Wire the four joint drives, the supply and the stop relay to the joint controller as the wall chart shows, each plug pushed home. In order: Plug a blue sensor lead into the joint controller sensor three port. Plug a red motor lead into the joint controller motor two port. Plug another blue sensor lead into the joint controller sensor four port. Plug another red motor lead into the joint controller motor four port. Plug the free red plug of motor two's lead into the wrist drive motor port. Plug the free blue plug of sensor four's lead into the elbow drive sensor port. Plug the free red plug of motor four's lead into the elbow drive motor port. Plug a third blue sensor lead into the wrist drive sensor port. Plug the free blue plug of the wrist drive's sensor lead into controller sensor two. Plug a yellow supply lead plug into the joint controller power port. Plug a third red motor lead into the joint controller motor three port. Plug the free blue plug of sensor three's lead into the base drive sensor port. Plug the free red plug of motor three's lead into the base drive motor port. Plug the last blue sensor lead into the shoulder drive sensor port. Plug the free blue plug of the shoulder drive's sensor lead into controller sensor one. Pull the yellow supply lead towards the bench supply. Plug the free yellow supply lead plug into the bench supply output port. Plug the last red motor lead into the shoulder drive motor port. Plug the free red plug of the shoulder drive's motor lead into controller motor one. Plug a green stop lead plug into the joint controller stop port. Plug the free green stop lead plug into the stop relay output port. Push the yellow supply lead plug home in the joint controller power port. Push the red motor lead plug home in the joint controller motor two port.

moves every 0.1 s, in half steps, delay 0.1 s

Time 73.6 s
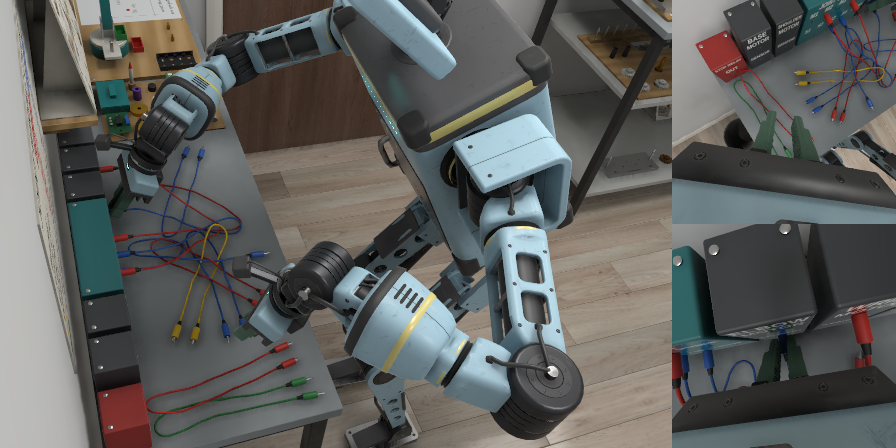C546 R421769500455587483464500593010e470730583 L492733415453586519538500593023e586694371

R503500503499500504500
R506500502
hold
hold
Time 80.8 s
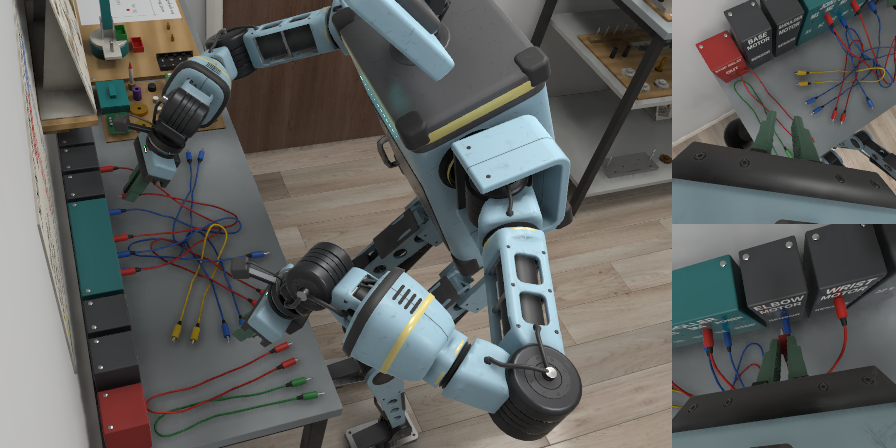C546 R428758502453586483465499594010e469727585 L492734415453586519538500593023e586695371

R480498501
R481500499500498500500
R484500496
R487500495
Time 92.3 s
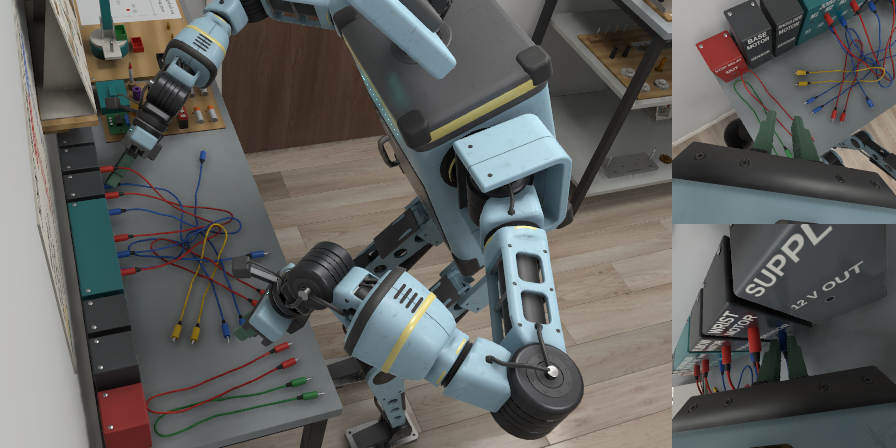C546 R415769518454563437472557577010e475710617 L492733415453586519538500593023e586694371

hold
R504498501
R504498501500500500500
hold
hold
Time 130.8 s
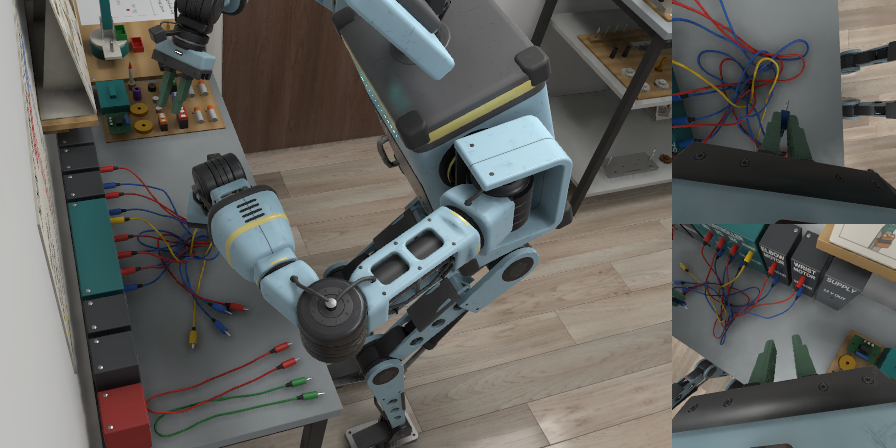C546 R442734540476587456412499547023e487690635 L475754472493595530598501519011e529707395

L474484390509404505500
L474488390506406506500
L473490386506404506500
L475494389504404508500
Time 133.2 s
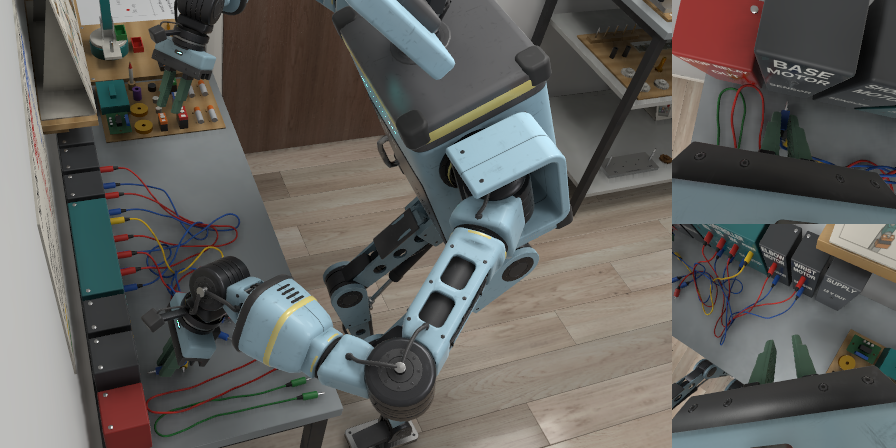C546 R442734540476587456412499547023e487690635 L459768415459590485465500593011e547715385

L485500495
L485498495
L485498495e491492501
L484498492499500502500
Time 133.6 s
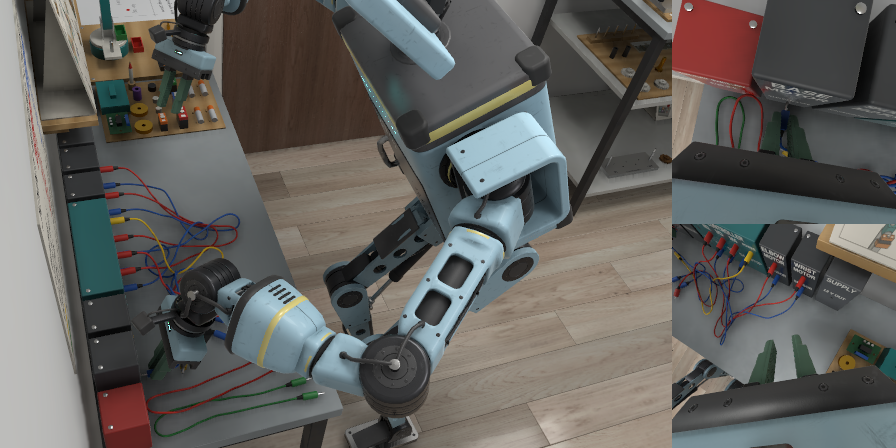C546 R442734540476587456412499547023e487690635 L456768414459590485465499594011e545714386

L482496491
L482496491499500504500
L478496490
hold
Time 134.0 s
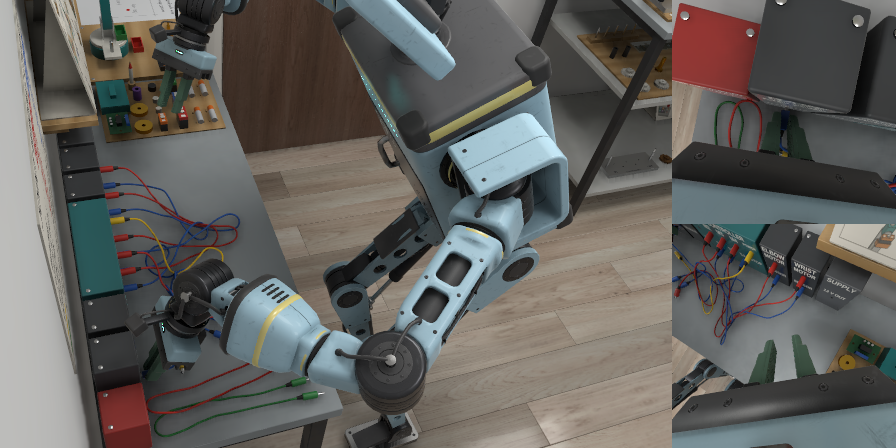C546 R442734540476587456412499547023e487690635 L454768413460590486465499594011e544714386

hold
hold
L497496497
L504496499
L506496500
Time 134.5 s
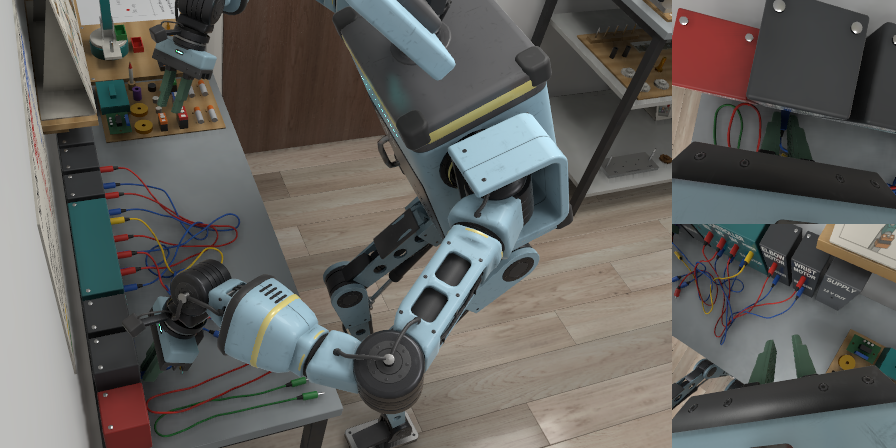C546 R442734540476587456412499547023e487690635 L453768413459590485465499594011e544714386

L504496499498500499500
hold
hold
hold
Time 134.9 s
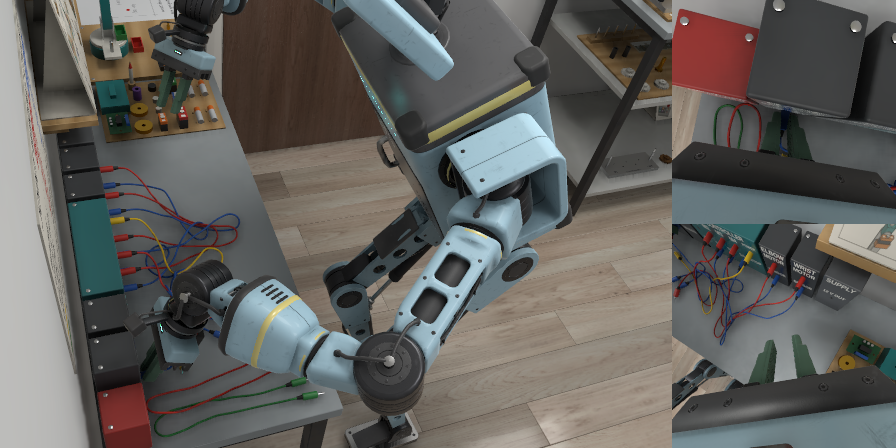C546 R442734540476587456412499547023e487690635 L453768413459590485465500594011e544714386

L503496499500500500513
hold
L501496498
hold
hold
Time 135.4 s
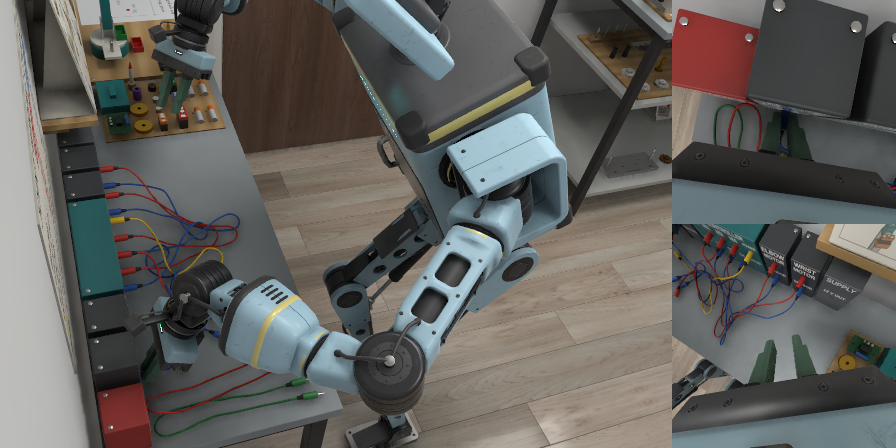C546 R442734540476587456412499547023e487690635 L453768412459590485465499594022e544714386

hold
hold
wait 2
L511486506
L520468509500502500500
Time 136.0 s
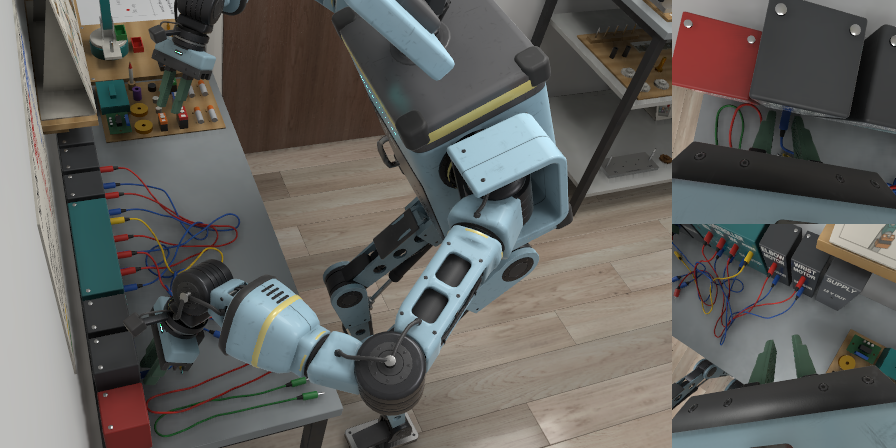C546 R442734540476587456412499547023e487690635 L454768413459590485465500594024e545714386

L532450518500518500500
L540442530500542500500
L538454537502570501500e545468470
L533474544502590501500e544474473
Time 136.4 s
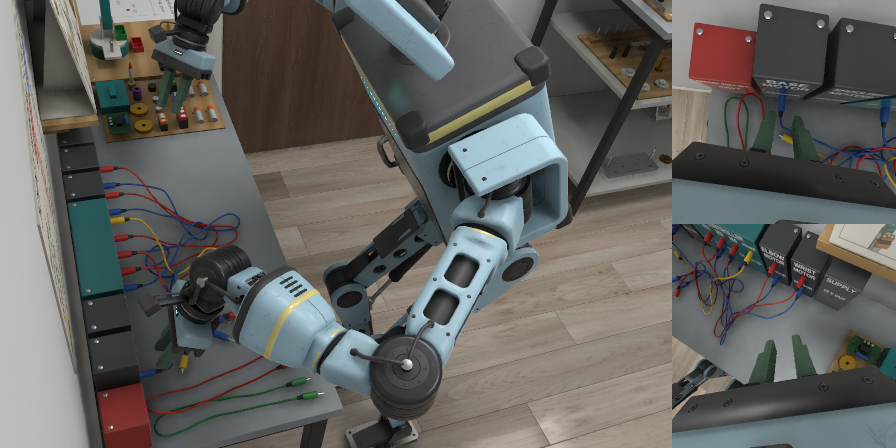C546 R442734540476587456412499547023e487690635 L461757418456589494487500599024e552708380

L530484545502596501500e530476481
L529486544502596501500e517478487
L527486542504592501500e506488496
L529492543504592499500e493496502
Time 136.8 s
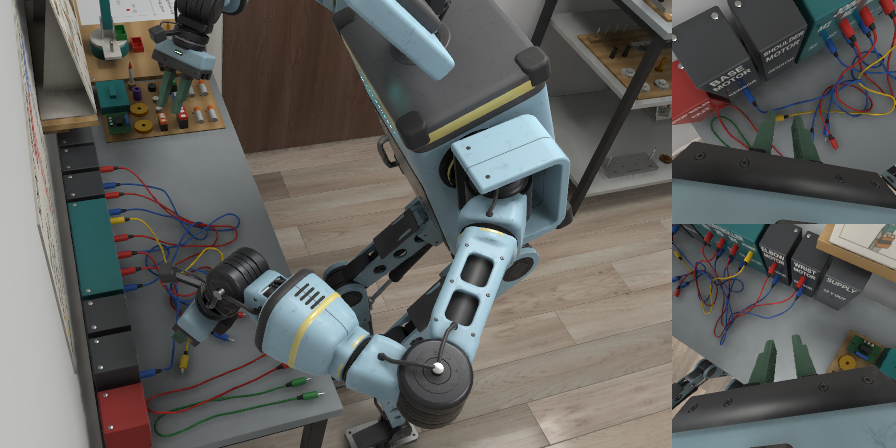C546 R442734540476587456412499547023e487690635 L468753428461589525556501583024e557704377

R500500500 L529494543504596501500
L530498545502600501500
L532502548503602499500
L532506546503602499500
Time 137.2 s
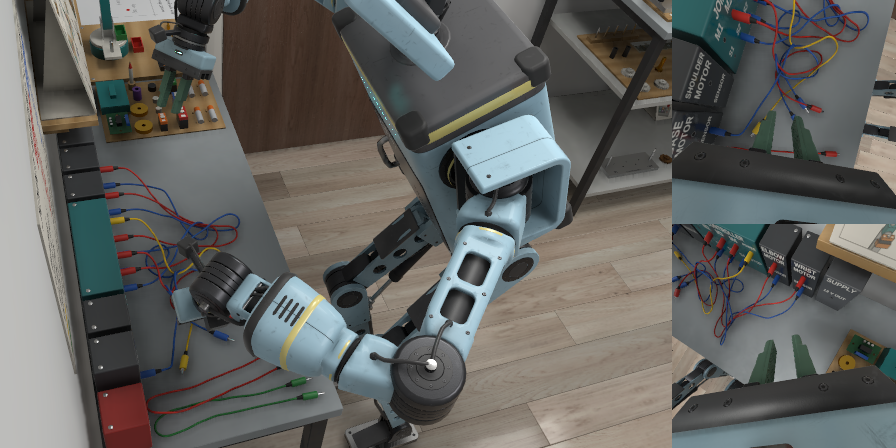C546 R442734540476587456412499547023e487690635 L475752437488588546597501524024e549706381

L531510543503602499500e435506538
L531514543503602499500e430498545
L528522536503602497500e428496551
L522534527501600496500e430504558
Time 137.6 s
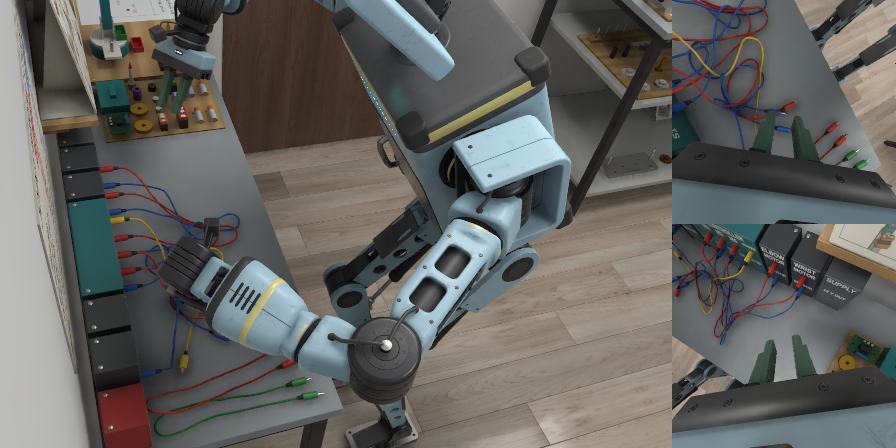C546 R442734540476587456412499547023e487690635 L482755447525587542586501448024e534706390

L513540516501588498500e442510555
L504542506500572500500e458510546
L503530499500546500500
L503514499500520500500
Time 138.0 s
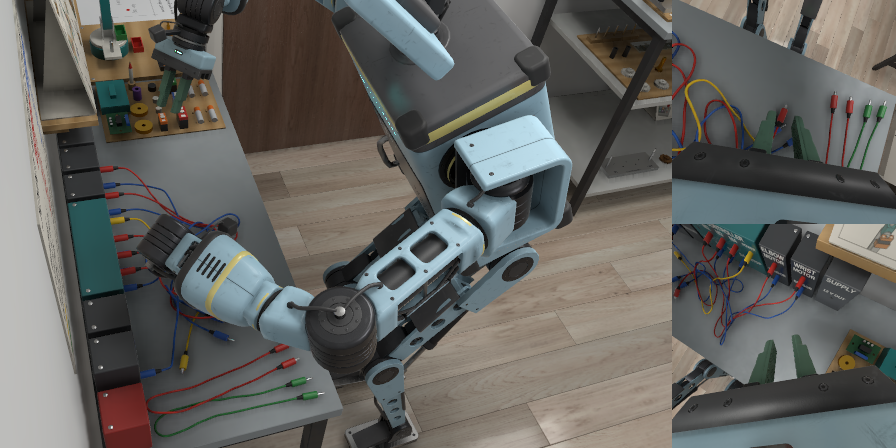C546 R442734540476587456412499547023e487690635 L484764450546587520540500408024e524708400

hold
L500500500
hold
hold
hold
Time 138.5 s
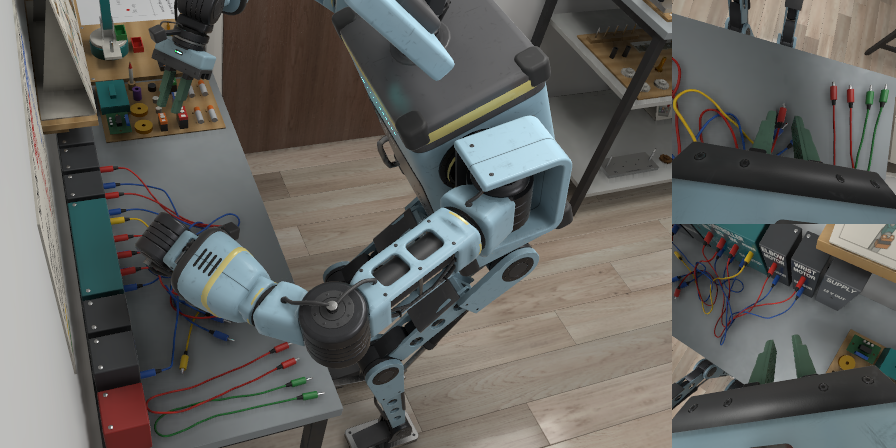C546 R442734540476587456412499547023e487690635 L484764450546587518536500407024e524709400

hold
L502506501497502509500
L505512504494504517500
L509516505492506521500
L507520505492506523500
